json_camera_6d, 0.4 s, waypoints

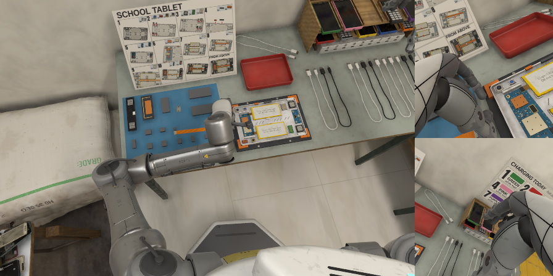R 436 -255 618, 1 36 93, -6 -93 36, 104, tips 9 -10 133, 25 112 135, 7 113 135, -11 113 131. L 87 -74 1001, 27 28 92, 14 93 -33, 10, tips 17 -32 123, 19 -68 124, 7 -47 80, -11 -43 71. Base. Camera 956, -1 -36 -93
{"right": {"position": [0.436, -0.255, 0.618], "rotation": [-0.998, 0.059, -0.012, -0.059, -0.930, 0.362], "gripper": 0.104, "thumb": [0.009, -0.010, 0.133], "index": [0.025, 0.112, 0.135], "middle": [0.007, 0.113, 0.135], "ring": [-0.011, 0.113, 0.131]}, "left": {"position": [0.087, -0.074, 1.001], "rotation": [0.953, -0.220, -0.210, 0.143, 0.933, -0.329], "gripper": 0.010, "thumb": [0.017, -0.032, 0.123], "index": [0.019, -0.068, 0.124], "middle": [0.007, -0.047, 0.080], "ring": [-0.011, -0.043, 0.071]}, "base": [0.000, 0.000, 0.000]}

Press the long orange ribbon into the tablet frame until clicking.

{"right": {"position": [0.437, -0.255, 0.618], "rotation": [-0.998, 0.059, -0.010, -0.059, -0.931, 0.361], "gripper": 0.104, "thumb": [0.009, -0.010, 0.133], "index": [0.025, 0.112, 0.135], "middle": [0.007, 0.113, 0.135], "ring": [-0.011, 0.113, 0.131]}, "left": {"position": [0.019, -0.050, 1.005], "rotation": [0.959, -0.197, -0.203, 0.127, 0.941, -0.313], "gripper": 0.006, "thumb": [0.017, -0.034, 0.123], "index": [0.018, -0.067, 0.124], "middle": [0.007, -0.047, 0.080], "ring": [-0.011, -0.044, 0.071]}, "base": [0.000, 0.000, 0.000]}
